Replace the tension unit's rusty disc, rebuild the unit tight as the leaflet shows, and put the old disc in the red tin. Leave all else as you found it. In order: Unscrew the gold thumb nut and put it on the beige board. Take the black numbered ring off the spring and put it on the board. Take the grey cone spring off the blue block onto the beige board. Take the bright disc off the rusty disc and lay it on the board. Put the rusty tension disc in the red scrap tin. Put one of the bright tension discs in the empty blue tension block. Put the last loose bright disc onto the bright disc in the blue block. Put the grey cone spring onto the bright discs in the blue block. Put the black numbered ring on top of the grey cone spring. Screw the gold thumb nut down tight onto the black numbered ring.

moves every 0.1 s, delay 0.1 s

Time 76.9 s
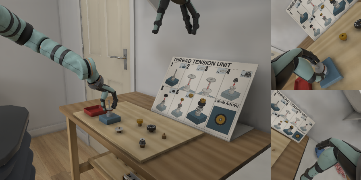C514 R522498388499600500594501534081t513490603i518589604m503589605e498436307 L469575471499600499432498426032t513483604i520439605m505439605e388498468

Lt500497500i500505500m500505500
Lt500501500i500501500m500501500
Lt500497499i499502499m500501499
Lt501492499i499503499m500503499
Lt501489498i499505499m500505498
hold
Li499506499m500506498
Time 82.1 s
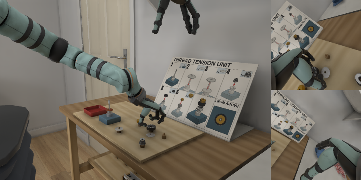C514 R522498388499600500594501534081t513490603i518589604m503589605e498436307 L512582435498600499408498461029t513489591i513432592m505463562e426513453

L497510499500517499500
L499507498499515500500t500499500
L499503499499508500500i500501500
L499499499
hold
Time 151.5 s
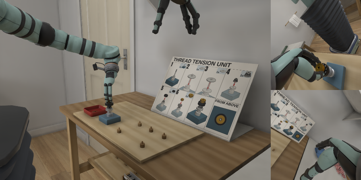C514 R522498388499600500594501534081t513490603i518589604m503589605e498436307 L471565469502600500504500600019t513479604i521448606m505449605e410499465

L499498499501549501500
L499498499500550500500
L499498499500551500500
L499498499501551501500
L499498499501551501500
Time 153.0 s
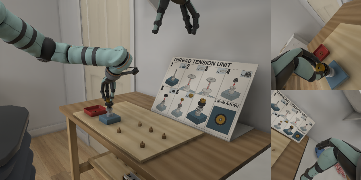C514 R522498388499600500594501534081t513490603i518589604m503589605e498436307 L468565470498600497564499423019t513479604i521448606m505449605e412513459

L500498498500499499500t500492499i499506499m500503499
L500498498500498500500t500499500i500501500m500501500
L500497498500497500500t500501500i500499500m500499500
L500498499500493500500t500502500i500499500m500499500e508489503
L500498499500476500500t500502499i500498499m500498499
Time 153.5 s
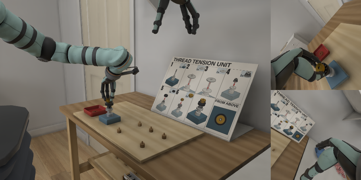C514 R522498388499600500594501534081t513490603i518589604m503589605e498436307 L468565470498600497565499424021t513480604i522446606m505448606e413513459

L499498498500459500500t500503500i500498500m500498500
L500498499501452500500t500507500i500490499m500489499
L500497500501451500500t500504501i499491500m500490500
L499497499500450499500t500501501i499494500m500493500
L498497499500450499500t500499500i499498500
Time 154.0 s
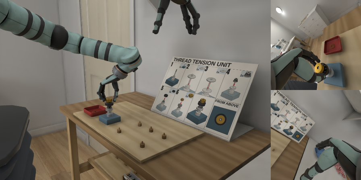C514 R522498388499600500594501534081t513490603i518589604m503589605e498436307 L469565469500600497599500487035t513486604i521439605m505439605e424501459

L498497499500450500500
L499498499500450500500
L499498499500451499500
L499498498500451499500
L499498498499450499500
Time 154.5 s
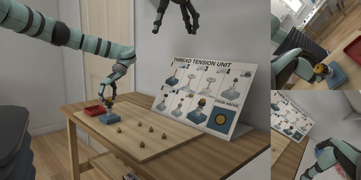C514 R522498388499600500594501534081t513490603i518589604m503589605e498436307 L470565469502600499566499575036t513485604i520437606m505437605e423499461

L498498498499450499500
L498498499500451500500
L498498498500450500500
L498498498500450499500
L499498498500451499500e459485506
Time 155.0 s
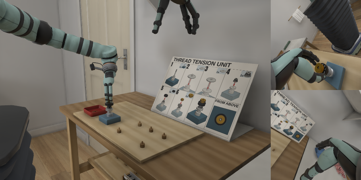C514 R522498388499600500594501534081t513490603i518589604m503589605e498436307 L471565470501600502474499597036t513485604i520437606m505437605e403497467

L499498498500450499500
L499498498500451499500
L499499497501458499500
L499499497501464499500
L499498497500468499500
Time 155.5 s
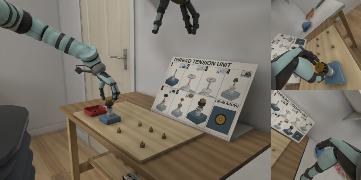C514 R522498388499600500594501534081t513490603i518589604m503589605e498436307 L470565471499600502407498537036t513485604i520437606m505437605e386486470

L499498495500473499500
L499498495500475499500
L499498497500473499500
L500498499500470499500
L500498499500465499500
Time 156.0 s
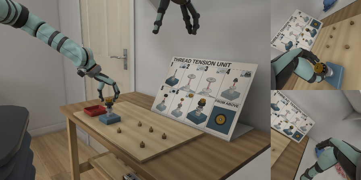C514 R522498388499600500594501534081t513490603i518589604m503589605e498436307 L470565470498600501402499483036t513485604i520437606m505437605e384482470

L500498499500460500500
L501498499500455500500
L500499499501451500500
L499499499501449501500
L500498498500449501500
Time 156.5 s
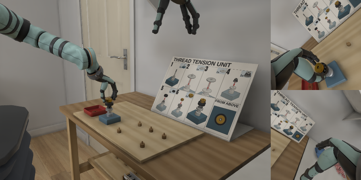C514 R522498388499600500594501534081t513490603i518589604m503589605e498436307 L469565471499600499444499417036t513485604i520437606m505437605e388496468

L500498498500449501500
L499498498501456501500
L500498497501476501500
L500498497
hold
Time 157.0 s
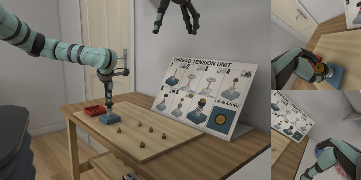C514 R522498388499600500594501534081t513490603i518589604m503589605e498436307 L469565470501600499520499402036t513485604i520437606m505437605e402509463

hold
hold
Lt500499500i500502500m500501500
Lt500495500i500506500m500505500
hold
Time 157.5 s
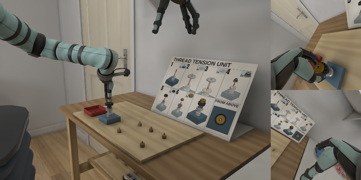C514 R522498388499600500594501534081t513490603i518589604m503589605e498436307 L469565470500600499520499402035t513484604i520437606m505437605e403509463

Lt500495500i500506500m500505500
Lt500496500i500506500m500505500
Lt499496500i500506500m500505500
Lt499496500i499501500m500505500
Lt500496500m501500500
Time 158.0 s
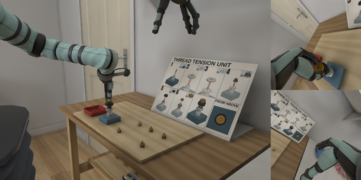C514 R522498388499600500594501534081t513490603i518589604m503589605e498436307 L469565470500600499520499402021t513478604i521444606m505444606e403509463

Lt500496499i499505499m500502499
Lt501492498i499508498m500504498
Li499509498m500506498
L499498499500512500500t501491498m500506498
L499498499500529500500t501490497i499509497
L499498499500539500500m500506498
L499498499500542500500t501488496
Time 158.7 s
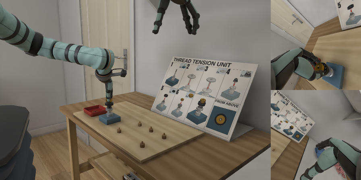C514 R522498388499600500594501534081t513490603i518589604m503589605e498436307 L469565471499600499499499400019t513477604i520445606m505446605e398507464

L499498499500543500500
L499498499499543500500
L499498499499540500500
L499498498500536500500t500488497
L499498498500531500500
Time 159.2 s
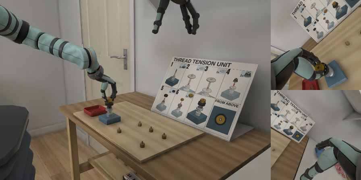C514 R522498388499600500594501534081t513490603i518589604m503589605e498436307 L469565471497600500428498431019t513477604i521446605m506446605e385495468

L499498499499527499500
L499498499499525499500
L499498499500523500500
L499498499500522500500t501490498i498507499
L499498499500522500500t502489497
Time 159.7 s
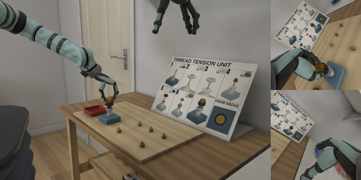C514 R522498388499600500594501534081t513490603i518589604m503589605e498436307 L470565471498600501403498477019t513477604i521446605m505446605e382486469

L499498499500522500500
L499498500500523500500t501490497i499507498m500505498
L499498500500523500500t500492498i499506498m500504498
L499498499500523500500t499491498i499507498
L499498499500524500500t499489497i499508497m499505498
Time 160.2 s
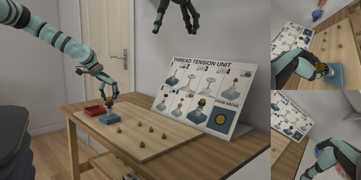C514 R522498388499600500594501534081t513490603i518589604m503589605e498436307 L470565471498600502402498520019t514477604i520445606m506446605e386483470

L499498499500527500500t499488497
L500498499500532500500i499509498
L500498498500537500500i498509498
L500498498500543500500
L500498499500548501500t500488496
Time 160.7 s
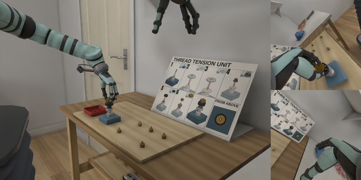C514 R522498388499600500594501534081t513490603i518589604m503589605e498436307 L471565471500600502428499569019t514477604i521446606m505446605e391493469

L500498498501551501500
L500499498501551500500
L500498498500550500500
L499498498501549501500
L499498498501549500500
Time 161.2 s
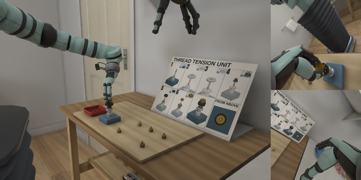C514 R522498388499600500594501534081t513490603i518589604m503589605e498436307 L471565469503600500514500599019t514477604i520445606m504447605e413500464

L499498498501551500500
L499498498501552501500t498487497
L499498498501553501500
L498498499501553500500
L498498498501552500500
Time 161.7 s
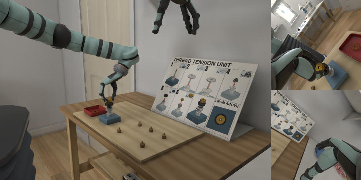C514 R522498388499600500594501534081t513490603i518589604m503589605e498436307 L470565469502600497590500544019t513477604i520446606m504447605e426501459

L499498498501550500500
L499498499501547500500
L499498499501543500500
L499498498501538500500
L499498499501534500500
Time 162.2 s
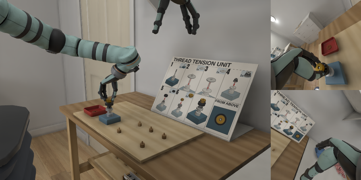C514 R522498388499600500594501534081t513490603i518589604m503589605e498436307 L469565469499600496589499455019t513477604i520446606m504447605e420506459

L499499499501530500500
L499498499501519500500
L499498499501507500500
L499498499501502499500
hold
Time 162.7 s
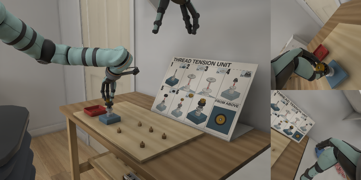C514 R522498388499600500594501534081t513490603i518589604m503589605e498436307 L469565470497600496562499422019t513477604i520446606m504447605e412515458

hold
L499498499501499500500t500488497i499507498m501503499
L499498499501498500500t500495499i500503499m500501500
L499498499501497500500t500501500i500499500m499500500
L499498499500493500500t500501500m499499500e507489504
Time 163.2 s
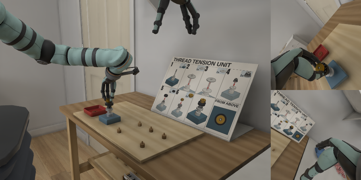C514 R522498388499600500594501534081t513490603i518589604m503589605e498436307 L469565470497600497563499422019t512478604i521446606m505446605e412515457

L499498499500479500500t500501500i499498500m500498500
L499498499500463500500t500502500i500498500m500497500
L500497500500454499500t500504500i500496500m500496500
L500497500501451499500t501507500i500492500m501493500
L499497499500450499500m501494500
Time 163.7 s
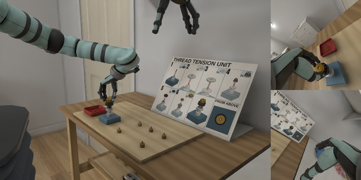C514 R522498388499600500594501534081t513490603i518589604m503589605e498436307 L469565470500600497593499463026t512481605i521443606m504443605e421504460

L499496499500449499500t500502500i499496499
L499497499500450500500
L498498498500450499500
L498498498500450499500t500499500m500499500
L499498499500450499500
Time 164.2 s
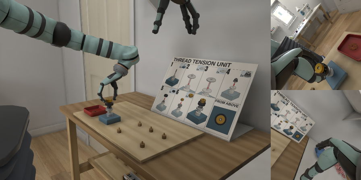C514 R522498388499600500594501534081t513490603i518589604m503589605e498436307 L469565469503600499582498557036t512485605i520437605m505437605e425499460

L499498499500450499500
L498498499500450499500
L498498498500450499500
L498498498500450499500
L498498498500450499500
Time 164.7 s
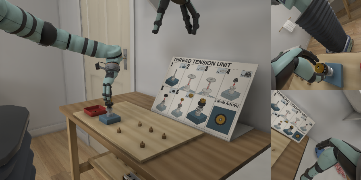C514 R522498388499600500594501534081t513490603i518589604m503589605e498436307 L470565470502600503498497600036t513485605i520437605m505437605e408498466

L499498498500450499500
L499498498500450498500
L499498498500451498500e472475504
L499498498500456499500
L499499498501461499500
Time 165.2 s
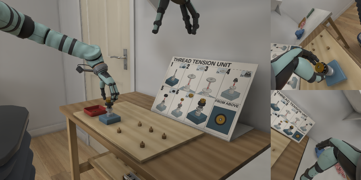C514 R522498388499600500594501534081t513490603i518589604m503589605e498436307 L470565471499600504416497554036t513485605i520437605m505437605e387489469

L499499497501466499500
L499498495500470498500e496495500
L499498495499471499500e490512498
L500498498500471499500
L500498500501468499500
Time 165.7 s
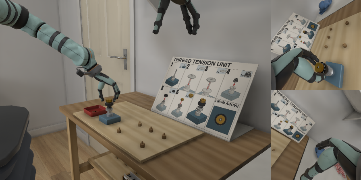C514 R522498388499600500594501534081t513490603i518589604m503589605e498436307 L470565471497600502400498491036t513485605i520437605m505437605e384483470

L500498499500464499500
L500498498500459499500
L500499498501453500500
L500499498501450500500
L500498498501449500500
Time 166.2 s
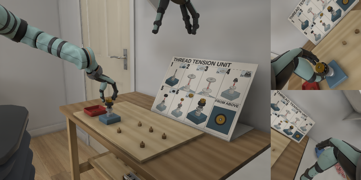C514 R522498388499600500594501534081t513490603i518589604m503589605e498436307 L469565471498600500433499426036t513485605i520437605m505437605e385497467

L499498498501449500500e536530489
L499498497501449501500
L500498497501461501500
L501498497501483501500
L500498498500496501500
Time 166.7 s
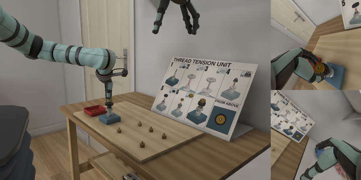C514 R522498388499600500594501534081t513490603i518589604m503589605e498436307 L469565471500600499517499401036t513485605i520437605m505437605e401512462

hold
hold
L499498498
Lt500497500i500502500m500503500
Lt500495500i500504500m500505500
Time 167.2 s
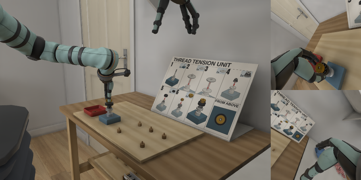C514 R522498388499600500594501534081t513490603i518589604m503589605e498436307 L469565470499600499521499402036t513485605i520437605m505437605e402512461

Lt500495500i500504500
Lt500495500i500504500m500505500
Lt500496500i500504500m500505500
Lt500496500i500504500m500505500
Lt500501500i500504500m500505500
